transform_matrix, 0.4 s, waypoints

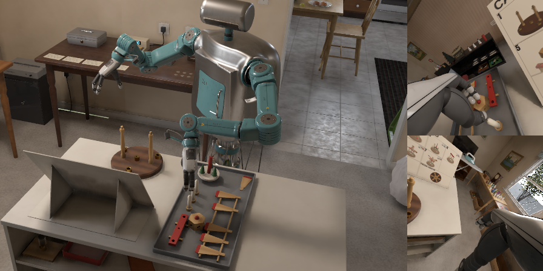R 484 -295 230, 0 0 -100, 100 0 0, 96, tips 15 -12 123, 21 106 124, 4 106 125. L 482 377 137, 5 2 -100, -42 -91 -4, 29, tips 15 -25 124, 21 -69 125, 4 -69 125. Base. Camera 1205 1465 1157, -50 -69 -53, -83 56 6
right matrix: -0.001 1.000 0.000 0.484 1.000 0.001 0.000 -0.295 0.000 0.000 -1.000 0.230; gripper: 0.096; thumb: 0.015 -0.012 0.123; index: 0.021 0.106 0.124; middle: 0.004 0.106 0.125
left matrix: 0.907 -0.419 0.049 0.482 -0.420 -0.907 0.017 0.377 0.038 -0.036 -0.999 0.137; gripper: 0.029; thumb: 0.015 -0.025 0.124; index: 0.021 -0.069 0.125; middle: 0.004 -0.069 0.125
base: 0.000 0.000 0.000

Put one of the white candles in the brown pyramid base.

right matrix: 0.000 1.000 0.001 0.485 1.000 0.000 0.000 -0.295 0.000 0.001 -1.000 0.231
left matrix: 0.925 -0.380 -0.001 0.465 -0.380 -0.925 0.000 0.383 -0.001 0.000 -1.000 0.123
